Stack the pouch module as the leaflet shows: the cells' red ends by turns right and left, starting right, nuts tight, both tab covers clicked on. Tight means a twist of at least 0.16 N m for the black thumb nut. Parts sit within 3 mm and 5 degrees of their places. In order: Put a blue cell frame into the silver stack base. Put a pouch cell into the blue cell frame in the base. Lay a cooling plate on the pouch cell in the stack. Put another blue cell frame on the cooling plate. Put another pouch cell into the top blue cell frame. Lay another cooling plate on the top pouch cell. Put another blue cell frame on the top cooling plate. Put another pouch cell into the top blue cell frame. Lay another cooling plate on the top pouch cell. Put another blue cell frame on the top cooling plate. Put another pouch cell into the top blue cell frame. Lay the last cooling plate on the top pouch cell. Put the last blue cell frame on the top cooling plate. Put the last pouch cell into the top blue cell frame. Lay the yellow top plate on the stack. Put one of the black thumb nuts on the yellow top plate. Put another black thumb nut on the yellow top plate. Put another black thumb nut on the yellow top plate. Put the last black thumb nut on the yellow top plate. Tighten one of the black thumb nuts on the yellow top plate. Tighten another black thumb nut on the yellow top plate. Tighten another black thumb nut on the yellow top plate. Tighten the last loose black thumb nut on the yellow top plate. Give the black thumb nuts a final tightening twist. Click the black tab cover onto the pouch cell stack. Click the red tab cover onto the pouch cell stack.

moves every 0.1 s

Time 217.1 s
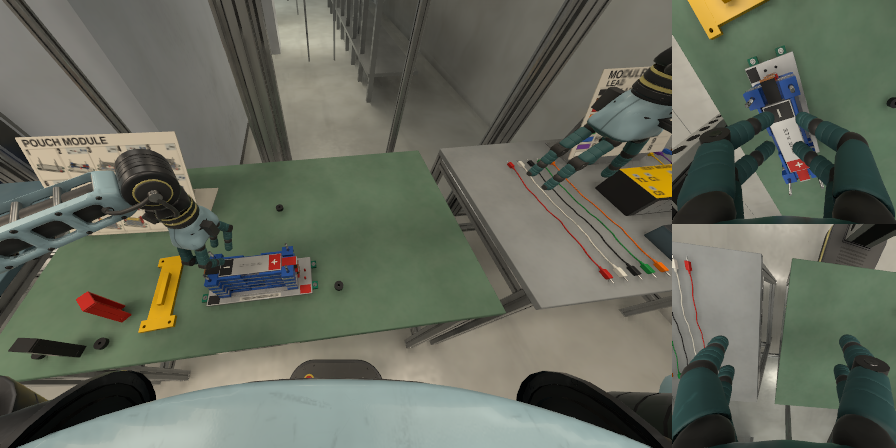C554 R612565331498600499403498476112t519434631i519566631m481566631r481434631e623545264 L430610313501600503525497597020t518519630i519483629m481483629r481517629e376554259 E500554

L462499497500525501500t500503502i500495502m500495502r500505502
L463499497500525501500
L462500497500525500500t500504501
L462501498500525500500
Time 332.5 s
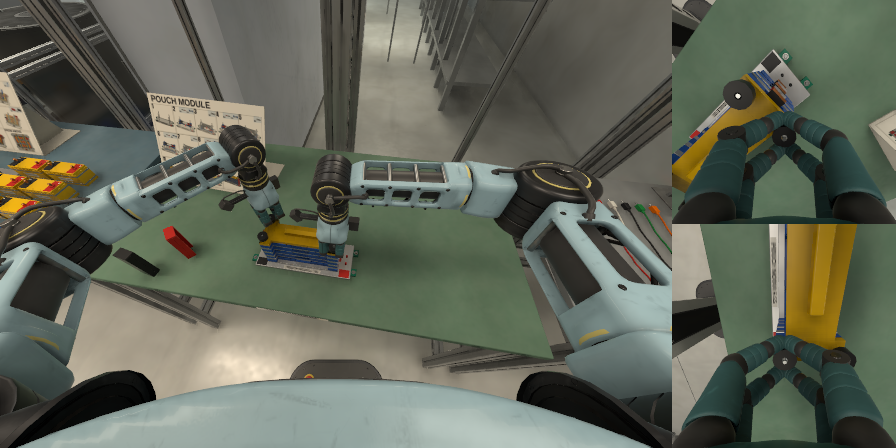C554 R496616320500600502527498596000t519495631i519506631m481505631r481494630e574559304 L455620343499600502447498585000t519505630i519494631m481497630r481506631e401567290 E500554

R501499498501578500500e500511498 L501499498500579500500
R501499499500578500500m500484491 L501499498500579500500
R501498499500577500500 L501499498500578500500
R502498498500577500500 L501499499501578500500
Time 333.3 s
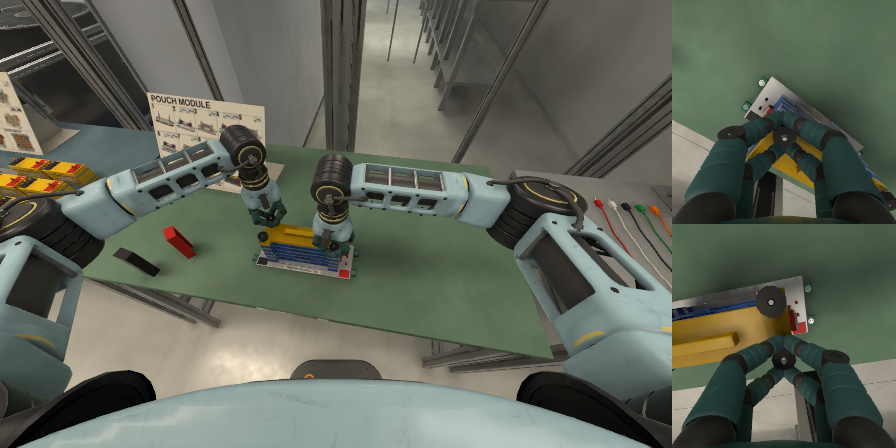C554 R499616324502600500590498456000t519495631i519506631m481505631r481494630e574565303 L456620344502600501594498535000t519505630i519494631m481496630r481507632e401564290 E500554

R501499498500577500500 L501498499500579500500
R501498499500578500500 L501499498500578500500
R501499499500578500500 L501499498500578500500
R502499499500578500500 L501499498500578500500
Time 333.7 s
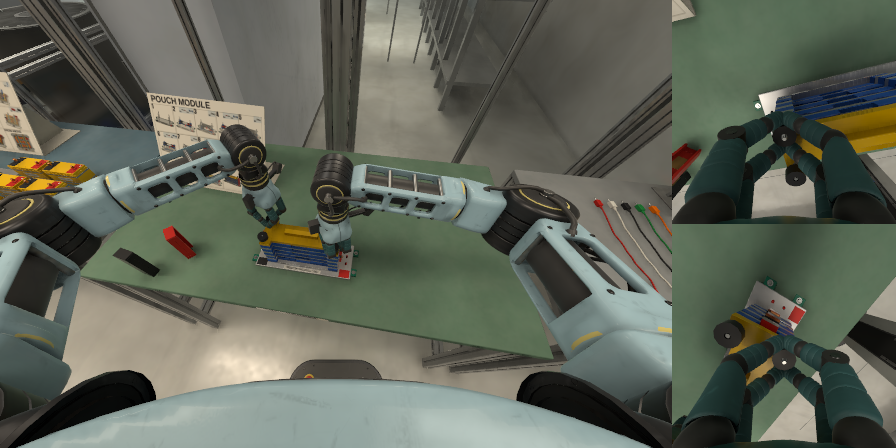C554 R501616323501600498524498403000t519495631i519506631m481505631r481494630e573568302 L457620344502600499586497450000t519505630i519494631m481496630r481507632e400562291 E500554

R501499498500577500500 L502499498500578500500
R501499498500577500500 L502499498500578500500
R501499498500578500500 L502499498500578500500
R501499498500578500500 L501498498500579500500
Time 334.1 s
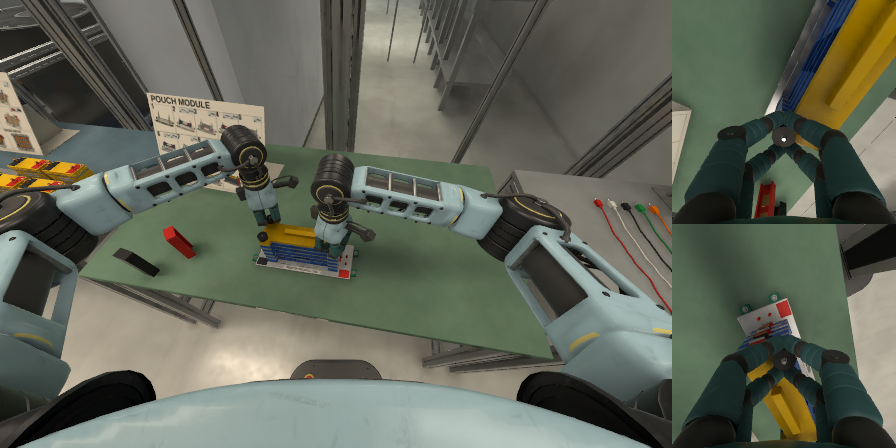C554 R502616321499600498441498420000t519495631i519506631m481505631r481494630e573571301 L458620343500600498516498401000t519504630i519494631m481496631r481507632e400561291 E500554

R501499498500578500500 L501498498500579500500
R501499498500573500500t500511494 L501499498500575500500t500490495i500517491
R501500498500553500500t500507496i500489494m500490494r500510495 L501499498500554500500t500495497i500512494m500510495r500487493
R501500498500530500500t500498499i500500498m500500498r500500499 L501500498t500503499i500501498m500499498r500498497
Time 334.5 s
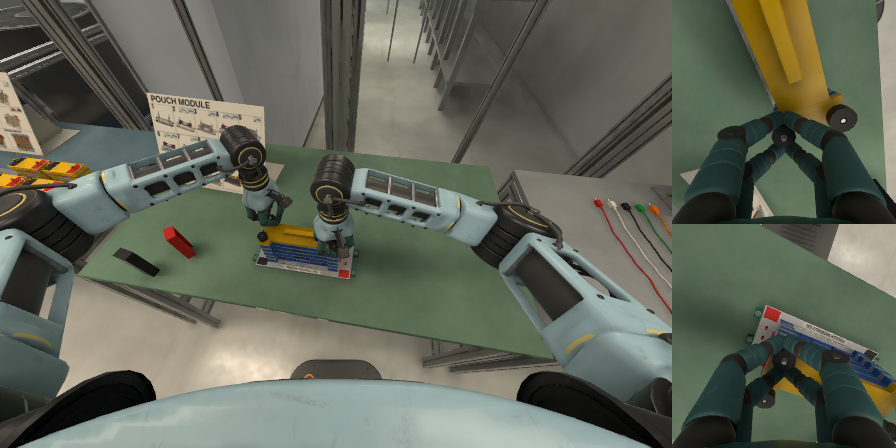C554 R501616319498600499402498481000t519494631i519506631m481506631r481494630e572575299 L457620342499600498444498417000t519505630i519494631m481496631r481507632e400560291 E500554

Rt500492500i500508500m500508500r500492500 Lt500509500i500493500m500491500r500506499
Rr500492501 Lt500508501i500492500m500491501r500507500
Ri500507501m500506501r500493501 L501499499500501500500m500492501
Rr500495501 Lm500494501
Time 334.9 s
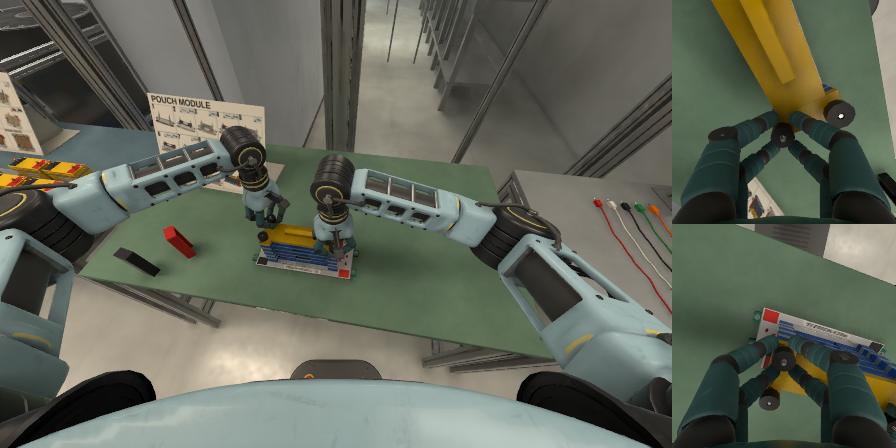C554 R501616319498600499401498487010t519487631i519513631m481513631r481487631e572576299 L457620342499600498440498420011t519513631i519487631m481488631r481513631e400560291 E500554

Rt500499500r500498500 Li500499500m500496501
R501500499r500499500 Lm500499500
hold
hold
R501499499500476500500 L501499499500475500500
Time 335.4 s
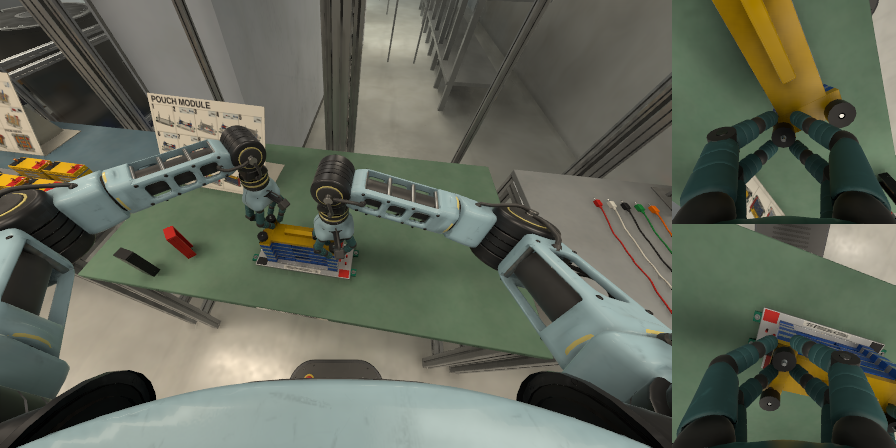C554 R501616318498600499401498486012t519486631i519514631m481514631r481486631e572576299 L457620342499600498440498420011t519514631i519486631m481486631r481514631e400560291 E500554

R501499499500451500500 L501499499500451500500e502499502
R501499499500432500500 L501499499500432500500
R501499499500425500500 L501499499500425500500
R501499499500424500500 L501500499500423500500
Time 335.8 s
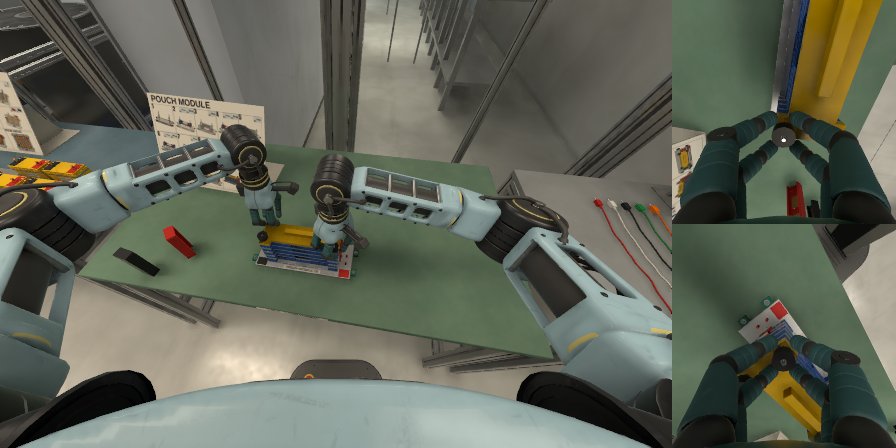C554 R502616320499600498436498423012t519486631i519514631m481514631r481486631e573573301 L458620343501600497509497400011t519514631i519486631m481486631r481514631e400560292 E500554

R502499499500423500500 L500500499500422500500
R501499499500423500500 L500499499500422500500
R501499499500423500500 L501499499500422500500
R501499499500423500500 L501499498500422500500
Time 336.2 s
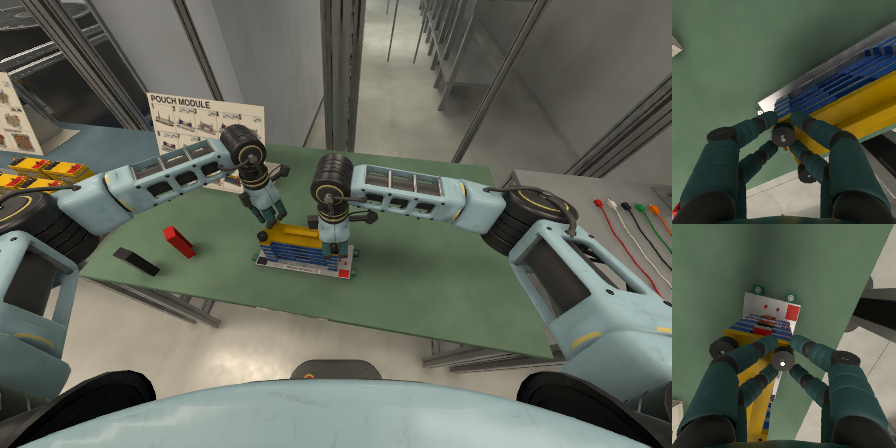C554 R501616323501600498517498402012t519486631i519514631m481514631r481486631e573568302 L457620344503600498583497444011t519514631i519486631m481486631r481514631e400561291 E500554

R501499499500422500500 L501499498500422500500
R500499499500422500500 L501499498500422501500
R500499499500422500500 L501500498500422501500
R500500499500423500500 L501499498500422501500
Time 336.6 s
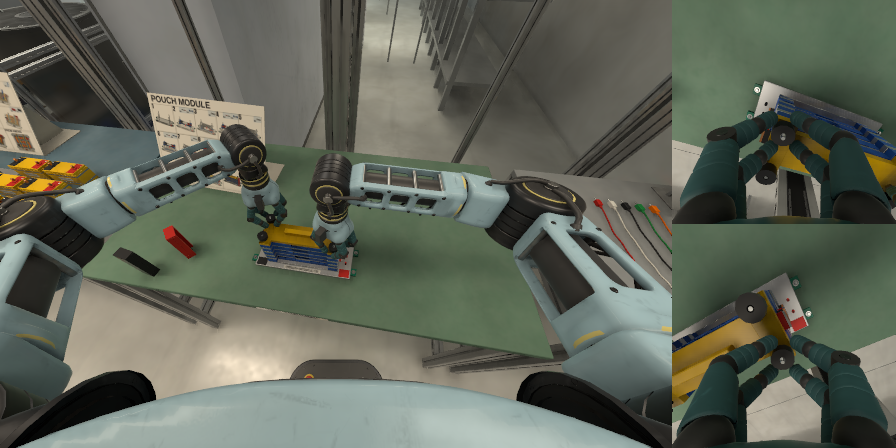C554 R499616324503600500587497451012t519486631i519514631m481514631r481486631e573565303 L456620345502600501596498528011t519514631i519486631m481486631r481514631e400563291 E500554

R501500499500423501500 L501499499500422500500
R501500499500423501500 L501499499500421500500
R501499499500422500500 L500500499500421500500
R500499498500422500500 L500500499500422501500
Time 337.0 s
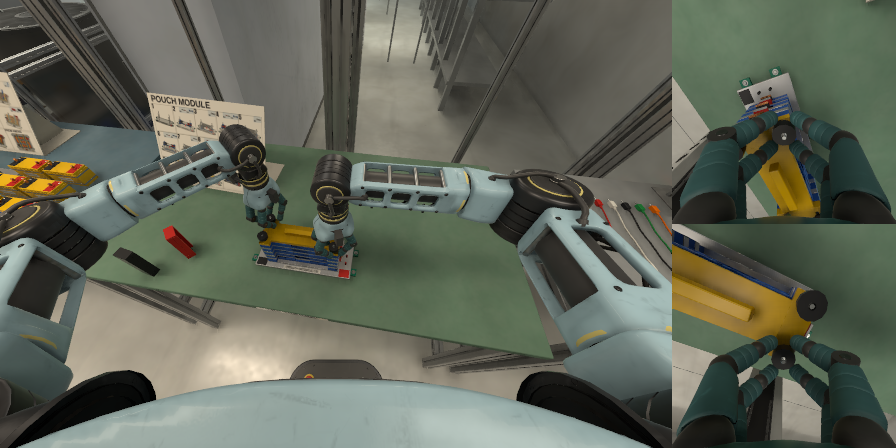C554 R497616323502600502594497535012t519486631i519514631m481514631r481486631e573562304 L455620344501600502539497592011t519514631i519486631m481486631r481514631e400565291 E500554

R500499498500422500500 L500500499500422501500
R500499498500423500500 L501499499500422501500e503503501
R501499499500423500500 L501499499500422500500
R501499499500423500500 L501500499500422500500
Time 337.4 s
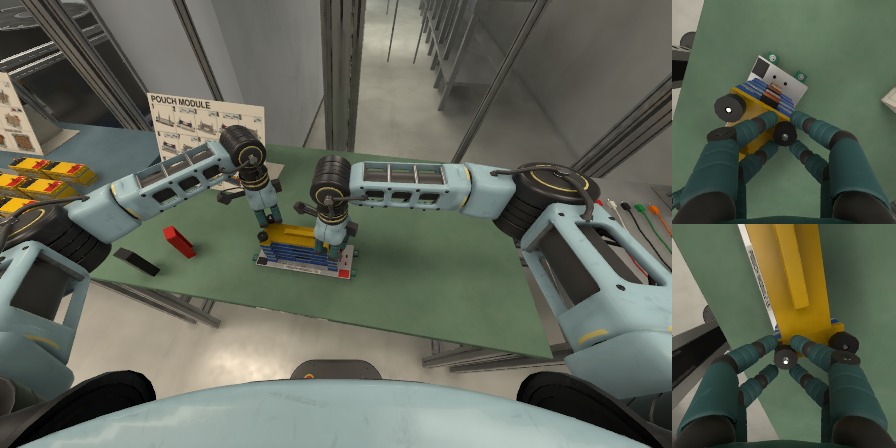C554 R496616320500600503533497594012t519486631i519514631m481514631r481486631e573559304 L455620343499600502454498589011t519514631i519486631m481486631r481514631e401567290 E500554

R501499499500423500500 L500500498500422500500
R501500499500422500500 L500499499500422500500
R501499499500422500500t500504500i500495500m500495500r500505500 L500499499500422500500t500495500i500504500m500505500r500494500
R500499499499422500500 L501499500500422500500
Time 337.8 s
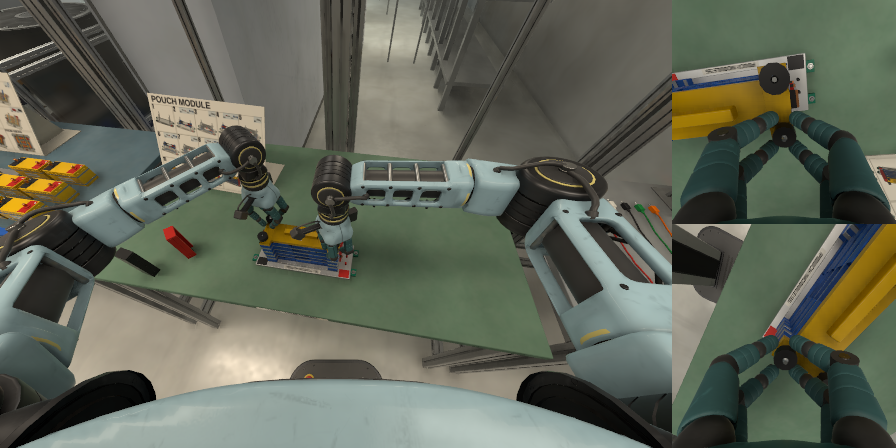C554 R498616318498600502449497586008t519488631i519512631m481512631r481488631e574557304 L455620342498600500402498520008t519511631i519488631m481488631r481512632e401569290 E500554

R500499499499427500500t500504500i500495500m500495500 L501500499500426500500t500495500i500504500r500494500
R500500499500447500500t500505500i500495500m500495500r500505500 L501500499500446500500t500495500i500505500m500505500r500494500
R500499499500470500500i500495500m500495500r500505500 Lt500495500m500505500r500499500
Rt500505500i500495500m500501500r500505500 L500499498500488500500i500505500
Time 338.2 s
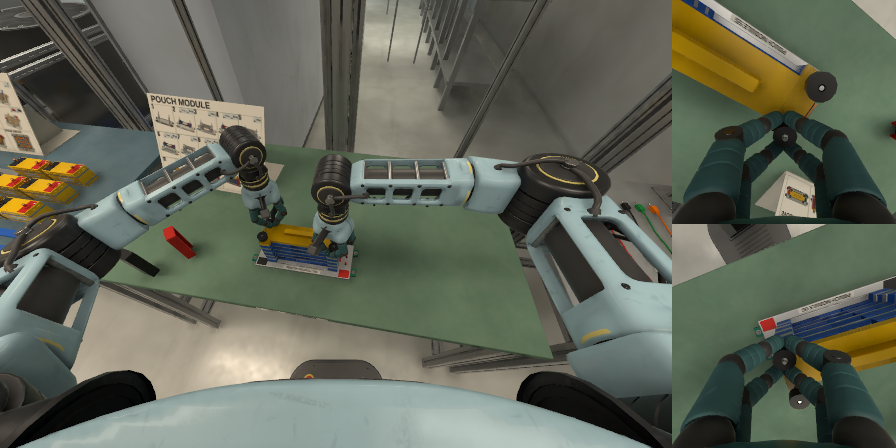C554 R499616318498600500411498545000t519493631i519507632m481506631r481492631e573556304 L456620342498600499407498464000t519506632i519492631m481493631r481507632e402571289 E500554

Rt500501499i500497498m500497498r500503498 Lt500498499i500503499m500503499r500496498
Rt500504498i500492496m500492496r500508496 Lt500493497i500509496m500509496r500487495
Rt500510495i500484492m500483493r500515492 Lt500489495i500515493m500515493r500482492
Rt500512494i500482491m500481491r500517491 Lt500493497i500510496m500509496r500488495
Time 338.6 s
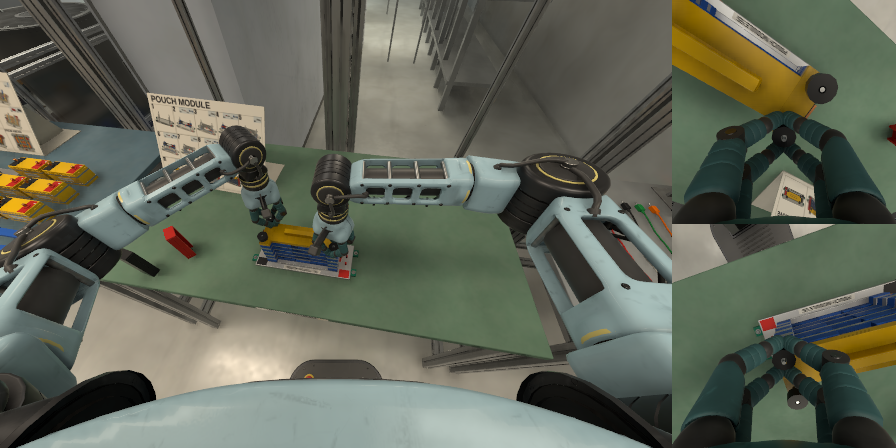C554 R499616318498600500410498543000t519494631i519505631m481505631r481494630e573556304 L456620342498600499407497463000t519504631i519493631m481494631r481505631e402571289 E500554

Rt500510496i500485493m500485493r500514493 Li500508496
Rt500508497i500487494m500487494r500513494 Lt500493497i500510495m500510495r500488495
Rt500509496i500486493m500485493r500514493 L502498498t500492496i500512494m500512494r500486493
Rt500510495i500484491m500483491r500516492
Rt500511495i500483491r500517492
Li500513494m500513494
Lt500491496i500514493m500514493r500484492
Lt500490495i500516492m500516492r500482491
Lt500489494i500517491m500517491r500482490
R501500498500513500500 L502499498500513500500
R501500498500537500500 L502498498500537500500
